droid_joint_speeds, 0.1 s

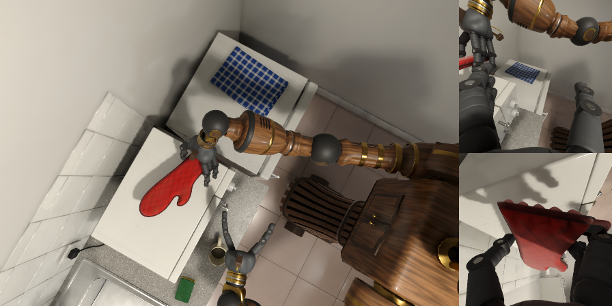R joints 74 -20 35 25 -92 -144, 741 120 424, 10 56 -82, -98 21 2, 58, tips 0 -44 145, 23 79 144, 0 32 145, -23 77 145. L joints 16 53 119 115 -66 49, 499 195 496, 25 -93 -27, -96 -28 5, 126, tips 0 76 145, 23 -74 147, 0 -74 147, -23 -74 147. Torso joints 928. Camera 616 99 1385, 4 -8 -100, -88 -48 0

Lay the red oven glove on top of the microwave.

[0.05, 0.01, -0.30, 0.33, 0.19, -0.46, 0.66, 0.000, 0.000, 0.000, 0.000, 0.000, 0.000, 0.000, 0.000, 0.000, 0.000, 0.000, 0.000, 0.00, -0.01, 0.00, -0.01, 0.00, 0.01, 0.00, 0.000, 0.000, 0.000, 0.000, 0.000, 0.000, 0.000, 0.000, 0.000, 0.000, 0.000, 0.000, -0.001]
